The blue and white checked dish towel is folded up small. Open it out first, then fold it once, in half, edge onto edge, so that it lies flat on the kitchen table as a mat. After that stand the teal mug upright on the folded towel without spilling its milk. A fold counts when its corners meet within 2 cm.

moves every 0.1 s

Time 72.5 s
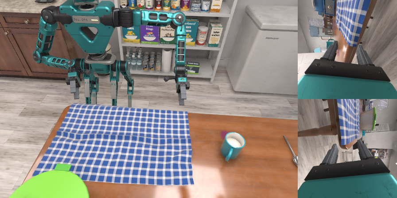C543 R395685451522531407508405470061e318671537 L547684438500531405501595531060e544610537

R500510499 L500509498
L499502499
hold
hold
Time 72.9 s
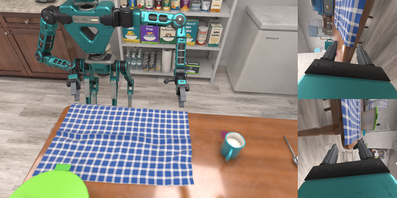C543 R395687451521531407508405470061e319672539 L547687438500531405501595531060e544609532

R501500494 L501505498494500501495
R503501490e508504499 L502511496487500501491
R504503487e511506500 L501515493485500500500
R503503488e510505499 L500514492486499500495e485527456
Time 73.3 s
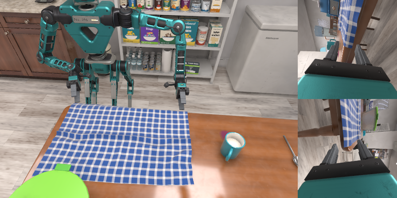C543 R396688448521531408508405469061e322673539 L548691436499516401500599516051e541612515

R503502488e510504498 L498509488490499500500e488524475
R503502489499500500500e510504498 L498505484495500500500e493516488
R503502489e510504498 L499501482498500500500e496509494
R503502490500500499500e509504498 L500500484e498506497
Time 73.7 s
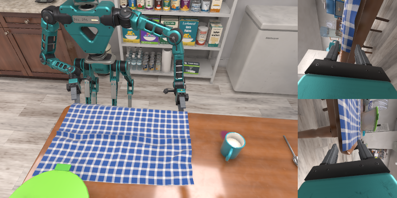C543 R397689442521530407508405470061e327675538 L547693430500506400500600506050e537621507

R502501494 L500500491
hold
L500500500
hold
R500500500500500500460 L500499500
